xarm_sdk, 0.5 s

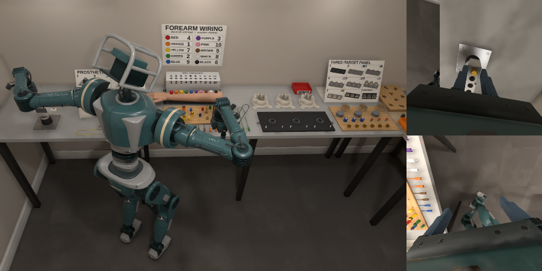R 290 -343 1023, 0 0 -100, -71 -70 0, 110. L 32 731 952, 0 0 -100, 85 53 -1, 28. Base. Camera -762 -723 2120, 65 29 -71, 46 -89 6
right.set_servo_cartesian([290.0, -343.4, 1022.7, 179.9, -0.1, -45.4])
right.set_gripper_position(850)
left.set_servo_cartesian([32.2, 730.5, 952.3, -179.7, 0.1, 121.7])
left.set_gripper_position(220)
base.move(0.0, 0.0, 0.0)

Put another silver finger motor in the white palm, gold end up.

right.set_servo_cartesian([289.8, -343.6, 1022.9, 179.9, -0.1, -45.4])
left.set_servo_cartesian([37.0, 725.3, 981.1, -179.7, 0.1, 121.7])
left.set_gripper_position(258)
